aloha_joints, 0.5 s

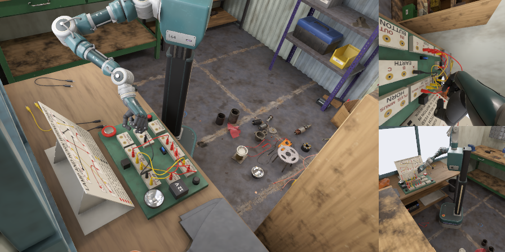R joints 60 56 -87 122 21 -38 -2, 522 -68 915, 69 -11 -72, 18 98 2, 8, tips 18 30 107, 18 64 108, 6 43 74, -10 41 66, -22 39 60. Torso joints 723. Base. Camera 1211 182 1791, -67 -3 -74, -19 97 14
[1.055, 0.970, -1.510, 2.129, 0.371, -0.658, -0.040, 0.09, 0.018, 0.030, 0.107, 0.018, 0.064, 0.108, 0.006, 0.043, 0.074, -0.010, 0.041, 0.066, -0.022, 0.039, 0.060, 0.723, 0.000, 0.000, 0.000]

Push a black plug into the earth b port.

[1.181, 1.081, -1.482, 2.224, 0.790, -0.821, 0.027, 0.09, 0.018, 0.030, 0.107, 0.018, 0.064, 0.108, 0.006, 0.043, 0.074, -0.010, 0.040, 0.065, -0.021, 0.039, 0.059, 0.723, 0.000, 0.000, 0.000]
